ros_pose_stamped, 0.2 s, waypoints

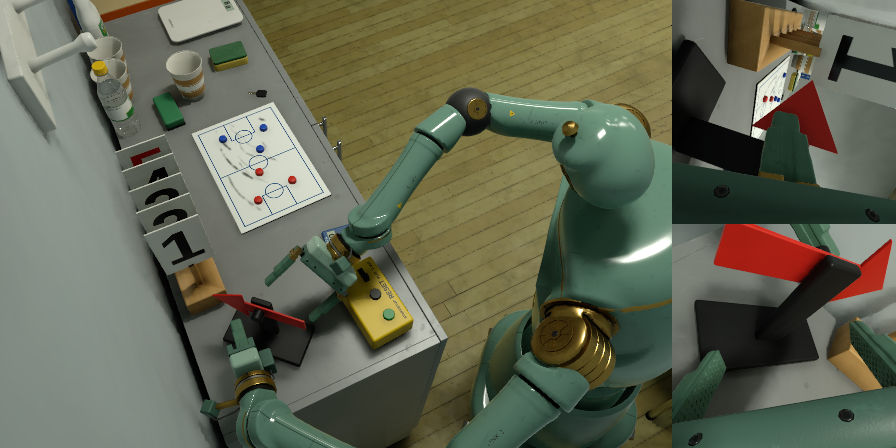R 623 269 913, 50 71 -49, 74 -6 67, 110. L 688 372 941, 66 -72 -24, 16 -18 97, 0. Camera 332 680 1958, 22 -49 -85, -93 -37 -3
right_pose: {position: {x: 0.6232, y: 0.2686, z: 0.9129}, orientation: {x: -0.527, y: -0.684, z: -0.503, w: 0.022}}
right_gripper: {position: 0.1100}
left_pose: {position: {x: 0.6876, y: 0.3723, z: 0.9413}, orientation: {x: 0.734, y: 0.283, z: 0.225, w: 0.575}}
left_gripper: {position: 0.0000}

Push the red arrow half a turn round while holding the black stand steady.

right_pose: {position: {x: 0.6420, y: 0.2900, z: 0.8862}, orientation: {x: -0.520, y: -0.685, z: -0.509, w: 0.021}}
left_pose: {position: {x: 0.6881, y: 0.3728, z: 0.9406}, orientation: {x: 0.734, y: 0.283, z: 0.225, w: 0.575}}
left_gripper: {position: 0.0004}
